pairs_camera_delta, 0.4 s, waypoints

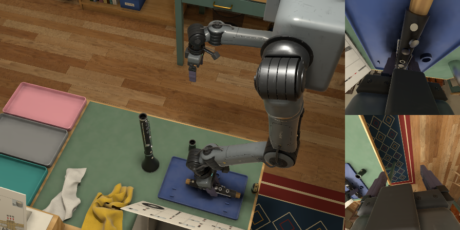R 102 -193 1839, 4 58 81, 31 -78 55, 94. L 170 296 1713, 39 62 68, 30 -78 54, 36. Base. Camera 1592, -4 -58 -81

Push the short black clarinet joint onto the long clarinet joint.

R: position x=+0 y=+0 z=+0 | L: position x=-4 y=-30 z=-43 rotation rx=+2.1 ry=-5.4 rz=+3.8 grip=-36
